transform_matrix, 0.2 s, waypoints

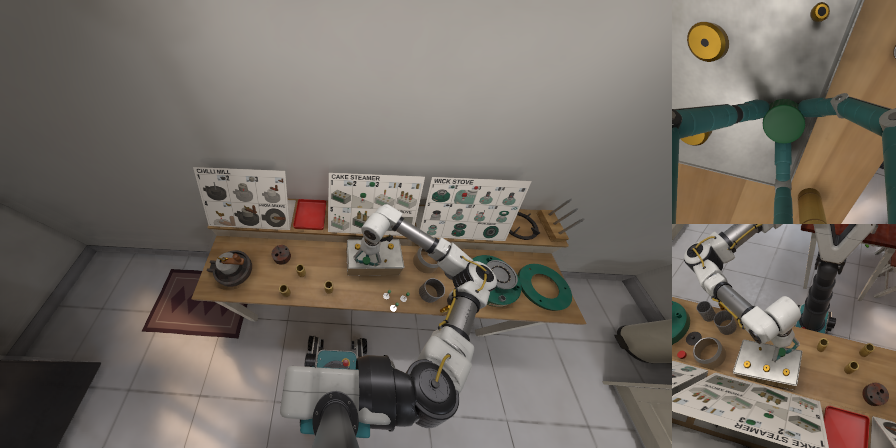R 491 -120 116, 1 -1 -100, -99 17 -1, 29, tips 0 -21 198, 18 10 198, -19 10 199. Base. Camera 72 -4 1079, 54 3 -84, 5 -100 0
matrix: -0.168 -0.986 0.007 0.491 -0.986 0.168 -0.009 -0.120 0.008 -0.009 -1.000 0.116; gripper: 0.029; thumb: 0.000 -0.021 0.198; index: 0.018 0.010 0.198; middle: -0.019 0.010 0.199
base: 0.000 0.000 0.000

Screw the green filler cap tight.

matrix: -0.270 -0.963 0.005 0.491 -0.963 0.270 -0.008 -0.120 0.007 -0.008 -1.000 0.114; gripper: 0.015; thumb: 0.000 -0.005 0.194; index: -0.006 0.000 0.188; middle: 0.005 -0.004 0.189
